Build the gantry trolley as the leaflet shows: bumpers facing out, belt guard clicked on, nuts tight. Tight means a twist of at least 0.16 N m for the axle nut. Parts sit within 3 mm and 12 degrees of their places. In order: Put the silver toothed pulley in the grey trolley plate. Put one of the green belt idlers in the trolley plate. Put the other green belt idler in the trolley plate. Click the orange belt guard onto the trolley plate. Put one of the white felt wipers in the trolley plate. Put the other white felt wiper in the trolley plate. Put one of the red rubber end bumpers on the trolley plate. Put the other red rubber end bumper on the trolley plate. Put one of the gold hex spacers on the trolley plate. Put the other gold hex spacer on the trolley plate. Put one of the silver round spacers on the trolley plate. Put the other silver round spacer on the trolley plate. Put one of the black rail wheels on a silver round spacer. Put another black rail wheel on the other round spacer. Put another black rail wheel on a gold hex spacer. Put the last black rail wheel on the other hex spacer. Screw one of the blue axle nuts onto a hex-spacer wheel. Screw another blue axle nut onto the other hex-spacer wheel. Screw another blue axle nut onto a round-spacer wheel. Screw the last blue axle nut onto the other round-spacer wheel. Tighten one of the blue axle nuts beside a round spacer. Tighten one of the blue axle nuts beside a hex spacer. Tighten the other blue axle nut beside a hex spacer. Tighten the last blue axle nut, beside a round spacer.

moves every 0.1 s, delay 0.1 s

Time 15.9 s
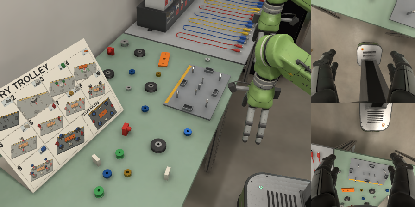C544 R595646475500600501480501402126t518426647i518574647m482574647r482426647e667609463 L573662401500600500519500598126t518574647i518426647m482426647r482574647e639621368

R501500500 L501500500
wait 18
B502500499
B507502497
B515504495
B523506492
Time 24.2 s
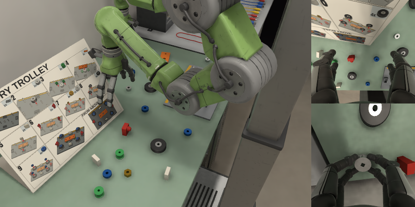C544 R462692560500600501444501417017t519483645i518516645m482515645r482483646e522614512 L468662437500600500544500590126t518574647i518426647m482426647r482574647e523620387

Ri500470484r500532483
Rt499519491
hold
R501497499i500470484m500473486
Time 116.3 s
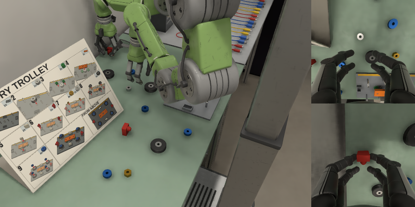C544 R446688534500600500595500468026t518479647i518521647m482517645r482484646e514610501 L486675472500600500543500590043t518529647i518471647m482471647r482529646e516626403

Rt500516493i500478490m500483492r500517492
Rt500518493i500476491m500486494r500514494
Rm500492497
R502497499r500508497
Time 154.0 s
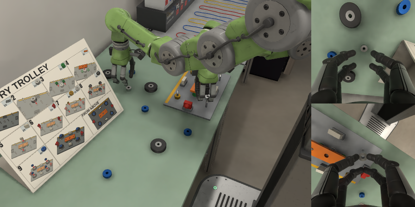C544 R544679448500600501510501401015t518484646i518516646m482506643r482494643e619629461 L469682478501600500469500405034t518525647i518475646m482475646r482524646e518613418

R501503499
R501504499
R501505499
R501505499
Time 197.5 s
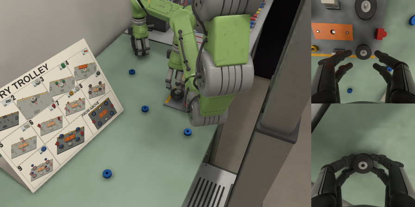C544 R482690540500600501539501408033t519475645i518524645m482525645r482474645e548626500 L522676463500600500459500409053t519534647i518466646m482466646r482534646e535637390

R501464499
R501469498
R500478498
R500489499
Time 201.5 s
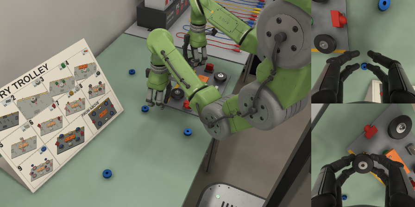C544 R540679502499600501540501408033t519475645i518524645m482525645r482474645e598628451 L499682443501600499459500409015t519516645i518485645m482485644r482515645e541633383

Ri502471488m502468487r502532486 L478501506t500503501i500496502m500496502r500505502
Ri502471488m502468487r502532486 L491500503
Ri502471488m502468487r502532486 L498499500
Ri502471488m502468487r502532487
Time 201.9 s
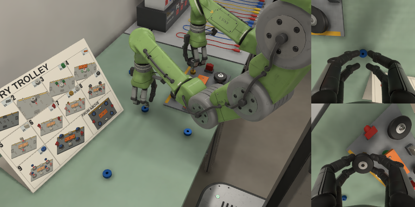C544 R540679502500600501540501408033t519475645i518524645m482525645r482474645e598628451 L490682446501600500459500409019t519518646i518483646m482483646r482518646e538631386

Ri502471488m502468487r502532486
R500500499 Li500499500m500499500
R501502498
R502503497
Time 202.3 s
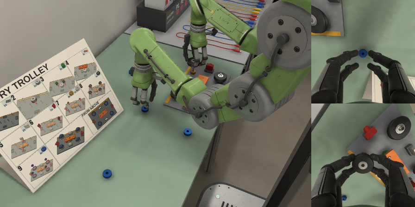C544 R540679501500600501540501408033t519475645i518524645m482525645r482474645e598628451 L490682446500600500459500409021t519518646i518481647m482482647r482519647e538631386

R502503498
R502503499 L501499499
R501504499
R500504499
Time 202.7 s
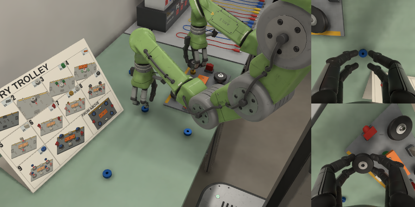C544 R541681501500600501540501408033t519475645i518524645m482525645r482474645e599629450 L490682446500600500459500409022t519519646i518481647m482481647r482519647e538631386

R500505499
R501505499
R501505498
R501504499
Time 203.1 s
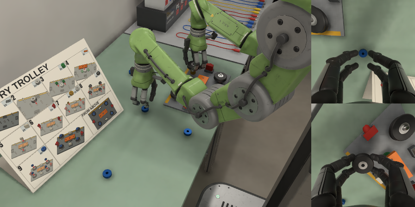C544 R541683501500600501540501408033t519475645i518524645m482525645r482474645e599629450 L490682446500600500459500409022t519519646i518481647m482481647r482519647e538631386

R501505499
R501505499
R500504499
R500504499
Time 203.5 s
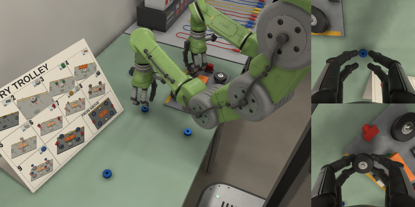C544 R541685501500600500540500408033t519475645i518524645m482525645r482474645e599630450 L490682446500600500459500409022t519519646i518481647m482481647r482519647e538631386

R501505499
R501505499
hold
hold
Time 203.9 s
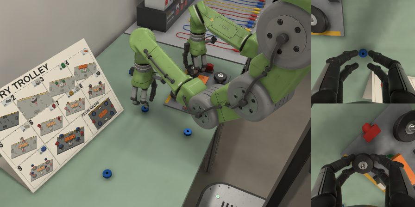C544 R541688501500600501540501408033t519475645i518524645m482525645r482474645e599631450 L490682446500600500459500409022t519519646i518481647m482481647r482519647e538631386

Rt499516494i500477491m500475491r500525491 L501506499
R501501499500499500500t500506499i500492498m500491498r500509498 L502514499
Rt500499500i500501500m500501500r500499500 L502520499
Rt500499500i500501500m500501500r500499500 L501522500t500498500i500503500m500503500r500497500
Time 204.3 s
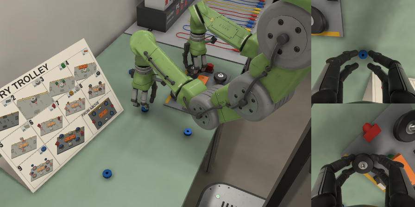C544 R541688501500600501540501408034t519474645i518525645m482526645r482473645e599631450 L491686446500600500459500409022t519519646i518481647m482481647r482519647e538632385

Rt500498500i500501500m500501500r500499500 L501516500t500496500i500505500m500505500r500495500
Rt500498500i500501500m500502500r500499500 L501507500i500505500r500495500
Rt500495500i500506500m500505500r500495500 L501502499t500496500i500505500m500505500r500495500
R501497499t499494501i500508501m500506501r500494501 Lt500496500i500505500m500505500r500495500
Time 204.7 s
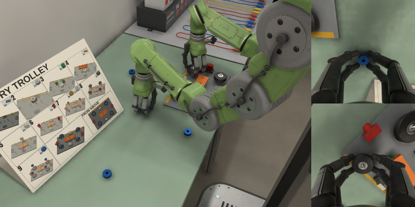C544 R541688501500600501540501409039t520472645i518527645m482529646r482471646e599631450 L491692446500600500459500409014t519515646i518485647m482485647r482515647e539633385

R500486498r500494501 Lt500496500i500505500m500505500r500495500
R500474498r500497501 Lt499500500i500501499m500501499r500498499
R501471499 Lt500495498i500508497m500508497r500492497
R501474499500501500500t500499500 Lt500491496i500514494m500514494r500486494
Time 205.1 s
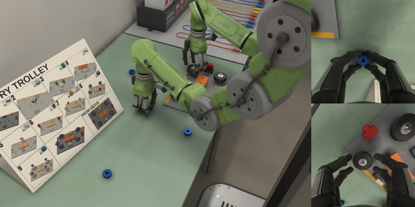C544 R541682501500600501540501409051t519466646i518534646m482534646r482465647e599629450 L491692446500600500459500409006t518511646i518490646m482490646r482511646e539633385

R500484499 Lt500487495i500519492m500518492r500482492
L500497500i500516492m500516492r500484492
R501499499 L502489500t500492497i500512495m500513494r500487494
L505479502t500493497i500510495m500511495r500489495
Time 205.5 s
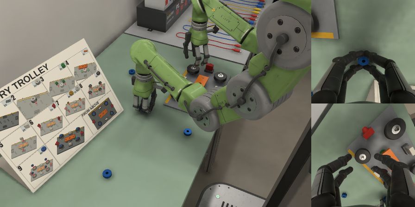C544 R541676501500600501540501408053t519466646i518534646m482534647r482465647e598627450 L491692446500600500459500409000t519507645i518496644m482495644r482506645e539633385

L516470507t500495498i500508497m500509497r500491496
L529466513t499496498i500506497m500507497r500492497
L540476520t499497499i500505498m500505498r500494498
L548489525t499498500i500503499m500504499r500496499
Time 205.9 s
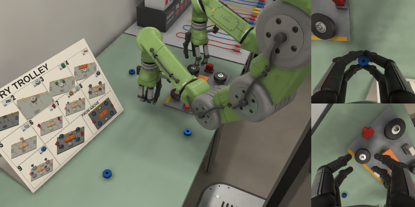C544 R541675501500600501540501408053t519466646i518534646m482534647r482465647e598627450 L500679450500600501459501409000t519507645i518495645m482494645r482506645e542632387

L548496525t500499500i500502499m500503499r500497499
L542499522i500501500m500502499r500498499
L532502515t500499500i500499500m500501500r500499500
L521502509t499500500m500499500
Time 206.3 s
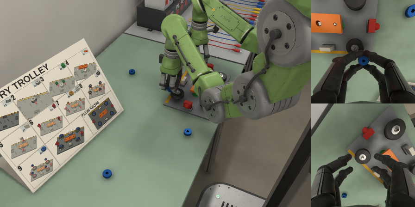C544 R541676501500600501540501408053t519466646i518534646m482534647r482465647e598627450 L519678461500600500459500409000t519508646i518494645m482494645r482507646e548631391

L510501504i500499500r500499500
L503500500r500500499
Li500499501r500501500
Lt500501500m500499500
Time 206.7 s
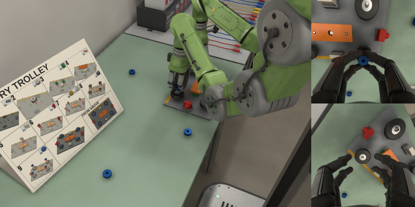C544 R541675501500600501540501408053t519466646i518534646m482534647r482465647e598627450 L523679462500600500459500409000t519508646i518493645m482492646r482507646e548632391

hold
L500499498500501500500
L499500498m500501500
L499502498t500499500i500502499m500502500r500498500
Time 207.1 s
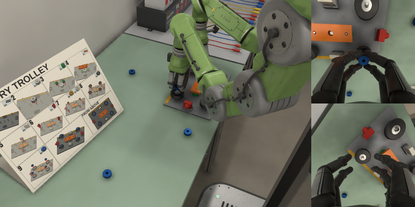C544 R541676501500600501540501408053t519466646i518534646m482534647r482465647e598627450 L522679462500600500458500409002t519509646i518491647m482491646r482508646e548632391

L500503498t500498500
L501503498r500498499
L501503499
L500503499t499500500i500501500m500501500
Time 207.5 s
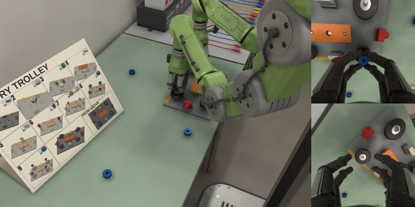C544 R541676501500600501540501408053t519466646i518534646m482534647r482465647e598627450 L522680462500600500458500409001t519508646i518492646m482492646r482508646e548632391

L500503499r500499500
Lm500500499r500500501
Li500501500
Lm500499500
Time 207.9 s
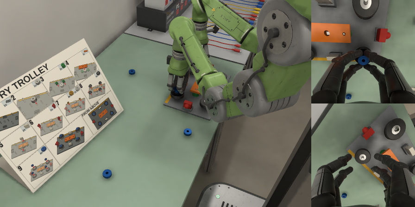C544 R541676501500600501540501408053t519466646i518534646m482534647r482465647e598627450 L522682462500600500458500409002t519509647i518491647m482492646r482508647e548632391

hold
L501500498500503500500i500500499r500500499
L500500499500523500500
L500500499500544500500
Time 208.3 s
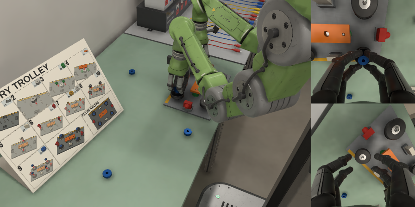C544 R541676501500600501540501408053t519466646i518534646m482534647r482465647e598627450 L522682462500600500446500416002t519508646i518491646m482491646r482509646e548632390

L500500499500553500500i500502500m500502500r500498500
L500501499500555500500
L500501499500555500500
L500500499500555500500
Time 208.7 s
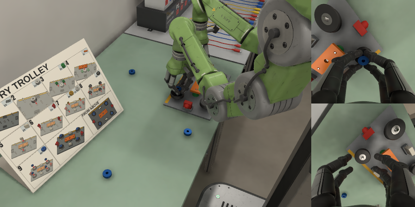C544 R541675501500600501540501408053t519466646i518534646m482534647r482465647e598627450 L522682462500600500404500471001t519508646i518491647m482492647r482509647e548631390

L500499499500555500500
R499500499 L501499499501552500500r500499499
R488500499 L501499499501532500500t500502500i500499499m500498500r500501499
R474501499t500502500i500498500m500497500r500503500 L500498499t500506500i500495499m500493500r500506499
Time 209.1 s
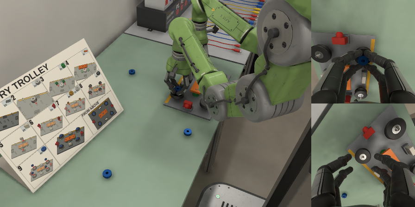C544 R539676501500600501540501408053t519466646i518534646m482534647r482465647e597627451 L522682462500600500412500548003t519509647i518490647m482492646r482509647e549630390

R457503500t500508500i500492500m500492500r500508500 L499490499t500509500i500492499m500490500r500508500
R443504501t500512500i500488500m500488500r500512500 L498482498500498500500t500508500i500492500r500508500
R436504501t500512500i500488500m500488500r500512500 L493484494500492500500t500504500i500495500
R435504500t500502499i500497499m500496499r500504499 L487490490500484500500
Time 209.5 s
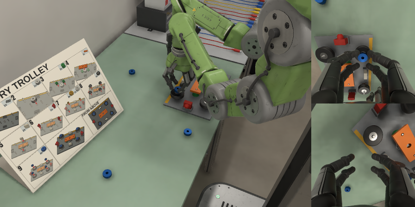C544 R520678502501600501540500408035t519475646i518526646m482526647r482474647e586627458 L522677462500600500411500546019t519518647i518483646m482483646r482517646e548629390

R435504499t500510497i500486496m500485495r500515495 L485495487500472500500
R435505499t500503500i500497500m500497500r500504500 L485498486499461500500
R439505499t500505499i500492498m500492498r500508498 L484499486499456500500
R445505499t500512496i500483494m500483494r500517494 L483498487500455500500
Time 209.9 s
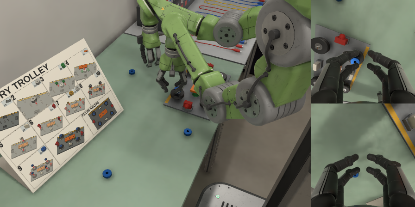C544 R492680502501600500540500408019t519482645i518517645m482516645r482484645e563621467 L515675457500600500400500501020t519518647i518482646m482482647r482518646e547630388

R458504499t500500501i500499500m500499500r500501500 L484499487500454500500
R472502499t500504499i500494499m500495499r500506499 L483500487500454500500
R486500499500500502500t500492504i500511505m500512505r500488505 L484499486500455500500
Rt500495502r500491503 L485498486500457500500
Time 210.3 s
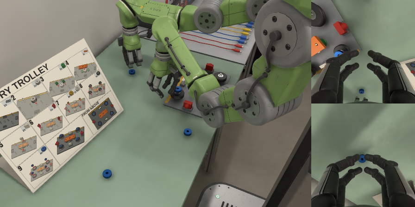C544 R475682502501600500540500408007t519487644i518510643m482509643r482490643e546610471 L507676451500600500422501437020t519518647i518482646m482482647r482518646e545631386

L485498487500465500500
Ri500504501 L487498489500476500500
L493499493500488500500
hold
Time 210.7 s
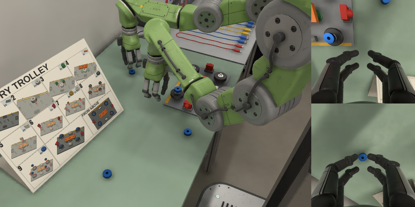C544 R475682502500600500540500408021t519481647i518519647m482518647r482481646e546610471 L500675446500600501459501409020t519518647i518482646m482482647r482518646e542632384

hold
hold
hold
hold
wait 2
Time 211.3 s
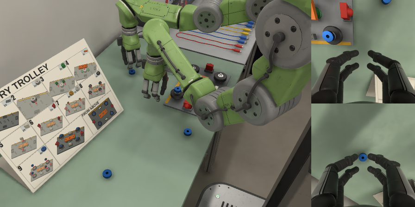C544 R475682502500600500540500408021t519481647i518519647m482518647r482481646e546610471 L500675447500600501459501409020t519518647i518482646m482482647r482518646e542632384

R502499499
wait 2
R501498499
R500500499
R500503499
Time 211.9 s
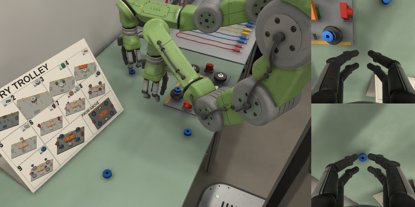C544 R475682502500600500540500408021t519481647i518519647m482518647r482481646e546610471 L500675447500600501459501409020t519518647i518482646m482482647r482518646e542632384

R500506498
R500509498
R500512498
R501516499
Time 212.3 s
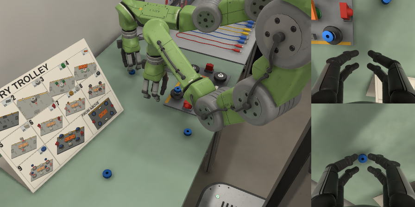C544 R474687502500600500540500408022t519481647i518519647m482518647r482481646e545610472 L500675447500600501459501409020t519518647i518482646m482482647r482518646e542632384

R502515499t500505500i500495500m500495500r500504500
R501509500
R500504500t500505500i500495500m500494500r500505500
Rt500505500i500495500m500494500r500505500
